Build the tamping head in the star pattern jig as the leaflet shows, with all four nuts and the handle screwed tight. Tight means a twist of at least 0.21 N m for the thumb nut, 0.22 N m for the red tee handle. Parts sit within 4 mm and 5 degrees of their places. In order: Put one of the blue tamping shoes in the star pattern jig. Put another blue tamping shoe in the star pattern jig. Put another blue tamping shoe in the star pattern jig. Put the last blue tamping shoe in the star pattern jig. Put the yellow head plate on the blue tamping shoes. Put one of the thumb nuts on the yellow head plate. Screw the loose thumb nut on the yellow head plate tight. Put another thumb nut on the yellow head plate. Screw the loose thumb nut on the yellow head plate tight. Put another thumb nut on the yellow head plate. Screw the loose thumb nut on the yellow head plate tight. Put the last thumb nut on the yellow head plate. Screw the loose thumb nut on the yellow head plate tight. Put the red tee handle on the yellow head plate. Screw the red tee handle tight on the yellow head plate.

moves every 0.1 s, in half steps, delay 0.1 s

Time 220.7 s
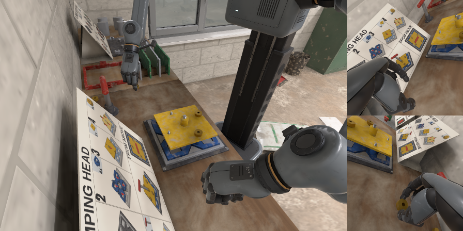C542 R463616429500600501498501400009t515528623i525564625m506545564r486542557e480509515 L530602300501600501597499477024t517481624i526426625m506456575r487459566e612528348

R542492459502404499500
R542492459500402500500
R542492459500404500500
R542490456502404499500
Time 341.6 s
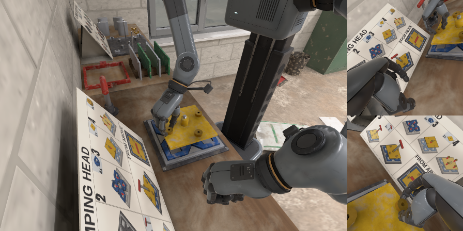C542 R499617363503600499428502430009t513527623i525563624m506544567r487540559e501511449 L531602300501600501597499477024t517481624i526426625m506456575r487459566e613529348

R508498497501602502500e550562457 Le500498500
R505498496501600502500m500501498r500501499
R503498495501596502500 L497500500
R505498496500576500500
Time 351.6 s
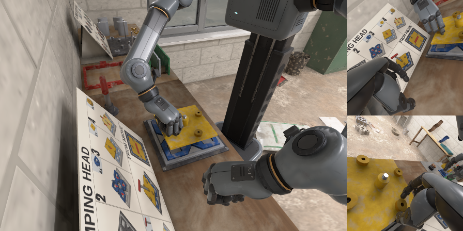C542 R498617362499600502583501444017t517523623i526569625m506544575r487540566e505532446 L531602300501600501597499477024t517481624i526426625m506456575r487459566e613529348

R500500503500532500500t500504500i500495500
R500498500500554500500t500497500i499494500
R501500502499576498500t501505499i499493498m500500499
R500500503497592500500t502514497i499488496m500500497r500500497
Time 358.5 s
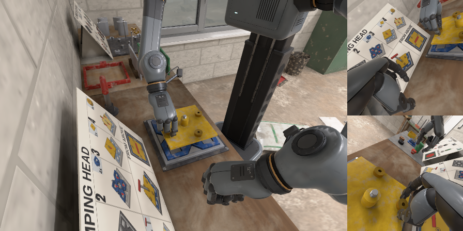C542 R499618364501600501528501404010t516528623i525564625m506545563r486543556e494517456 L531602300501600501597499477024t517481624i526426625m506456575r487459566e613529348

R500498500501540502500
R501498502501540502500t504514496i499487496
R501500502498540501500t504517495i498484494
R500498500498540501500t504513497i499488496
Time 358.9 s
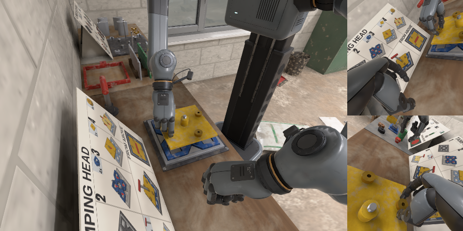C542 R499617364501600502497502400010t517527624i525564625m506545563r486543556e495511454 L531602300501600501597499477024t517481624i526426625m506456575r487459566e613529348

R500498500500540500500t504515496i499487496
R500498500500540500500t504517495i499485495e519484482
R501498502501538502500t504520494i498483494e511494488
R501498502501538502500t504523492i498480492e502506496
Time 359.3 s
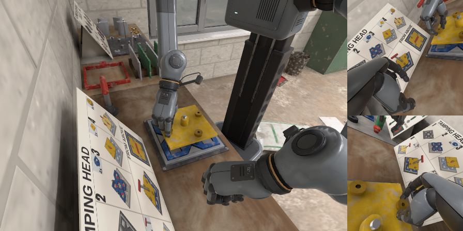C542 R499617363502600500467501406010t517527624i525564625m506545563r486543556e499507451 L531602300501600501597499477024t517481624i526426625m506456575r487459566e613529348

R501500502500540500500t505525491i498478490e496518501
R501500502500540500500t506527490i498475489e494524502
R501498502501538502500e497522500
R501498502501540502500t507520494i498482493
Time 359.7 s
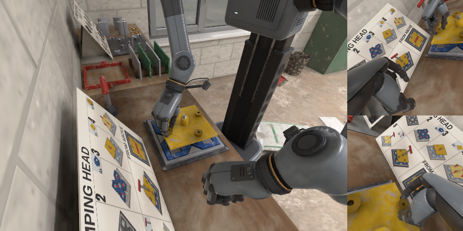C542 R500618363502600500440501420009t515529623i525563624m506545563r486543556e498510451 L531602300501600501597499477024t517481624i526426625m506456575r487459566e613529348

R501498502500540500500t507512497i499489497
R501498502500540500500i499490497
R501498502500540500500t507514497i499488496
R503498500500540500500t506517495i499485494
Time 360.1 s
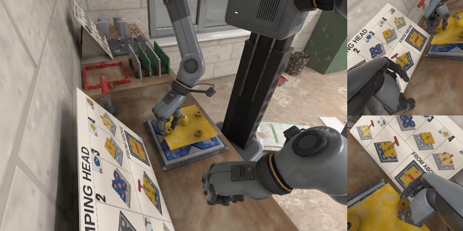C542 R500617363502600500419502442010t516528623i525564625m506545563r486543556e500514449 L531602300501600501597499477024t517481624i526426625m506456575r487459566e613529348

R503498500501540502500t506519494i498482493e522510480
R501498502501538502500t506522493i498480492
R501498502500528500500t507524492i498477491
R501498502500520500500t508526490i498475489
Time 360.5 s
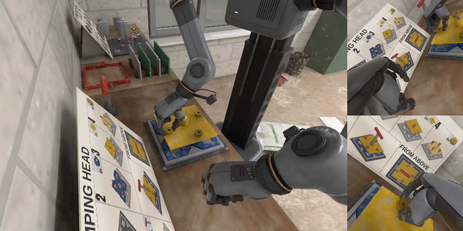C542 R500618363502600500405502468009t514529623i525564624m506545563r486543556e505516445 L531602300501600501597499477024t517481624i526426625m506456575r487459566e612529348

R501498502500514500500
R501498502500514500500t510526490
R501498502500514500500
R501498502500514500500
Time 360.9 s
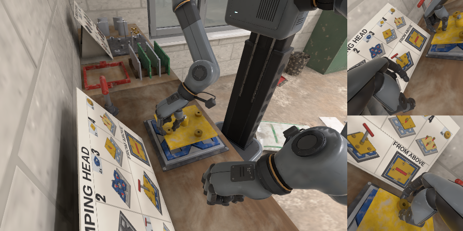C542 R500618363502600499402502480008t513530623i525563624m506545563r486543556e506518443 L531602300501600501597499477024t517481624i526426625m506456575r487459566e612529348

R500498503500514500500
R500498503501514502500e514500489
R501498502501514502500
R501498502500500500500
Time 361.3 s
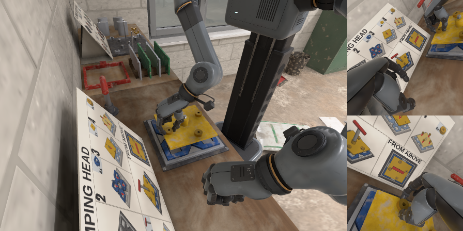C542 R500618363501600499400501490008t513530623i525563624m506545563r486543556e508519442 L531602300501600501597499477024t517481624i526426625m506456575r487459566e613529348

Rt512525491
hold
hold
hold
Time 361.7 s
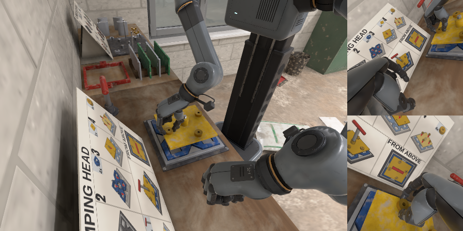C542 R500618363501600499401501490008t514530623i525564624m506545563r486543556e509519442 L531602300501600501597499477024t517481624i526426625m506456575r487459566e613529348

R500498503500508500500
R501496504500514500500
R501496504502516499500
R502496503502518499500
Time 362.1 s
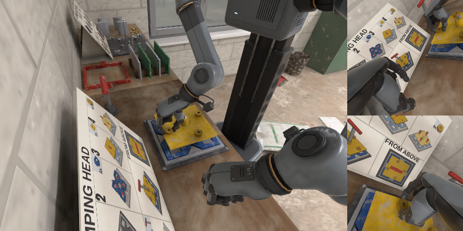C542 R500618363501600499400501496008t514530623i525564624m506545563r486543556e509520441 L531602300501600501597499477024t517481624i526426625m506456575r487459566e613529348

R502496503500518500500t512526491
R502496503500518500500
R502496503500514500500
R501496502500508500500
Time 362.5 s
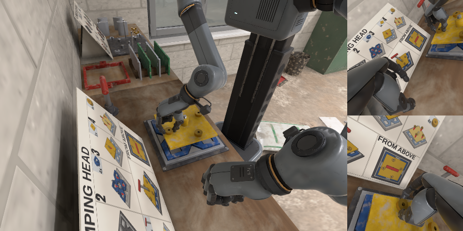C542 R500618363501600499400502508008t514529623i525564624m506545563r486543556e511522440 L531602300501600501597499477024t517481624i526426625m506456575r487459566e613529348

R501498502500500500500
Rt513526490
hold
hold
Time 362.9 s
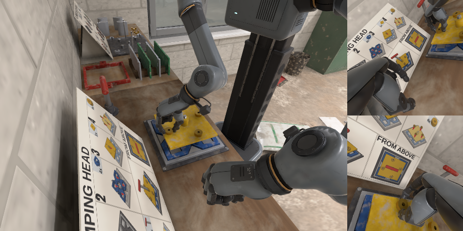C542 R500618363501600499400501507008t514529623i525564624m506545563r486543556e511522440 L531602300501600501597499477024t517481624i526426625m506456575r487459566e613529348

hold
Rt512525491
Rt507512497i499488496
Rt500499500i500500501
Ri500501500
Rt500498500i500501500
Rt501498500i500501499
Rt501497500i500502500
Rt502491500i501509500m500499505r500498504
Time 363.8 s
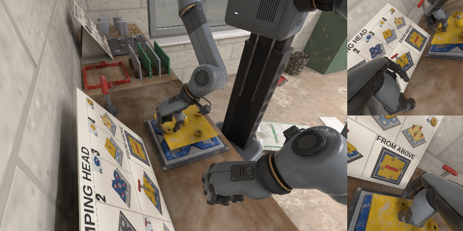C542 R500617363501600499400502508013t514526623i525567625m506545563r486543556e511522440 L531602300501600501597499477024t517481624i526426625m506456575r487459566e613529348

Rt502489500i502515500m500498507r500499505
Ri501510500m500499509r500500507
Rt501495500i500503500r500499506
Rm500501505r500499505
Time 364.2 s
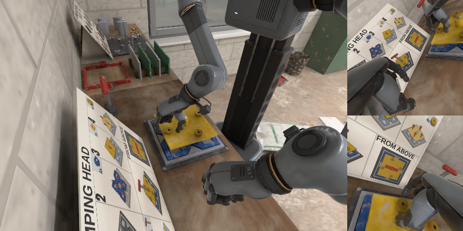C542 R500617363501600499400502508028t516516623i526579625m506543571r487542562e511522440 L531602300501600501597499477024t517481624i526426625m506456575r487459566e613529348

Rr500499504
R498484501
R495458504
R475448517500496500500
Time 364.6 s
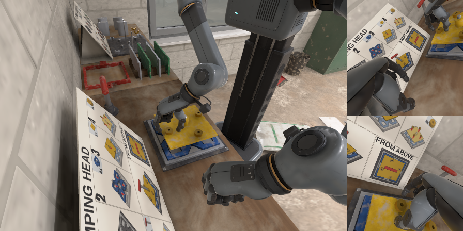C542 R500615363501600499400501508029t516515623i526577625m506544574r487541567e511522440 L531602300501600501597499477024t517481624i526426625m506456575r487459566e613529348

R446456538500488500500
R427462550500484500500e442446556
R419466556500484500500e448448559
R421468558500484500500e449454568
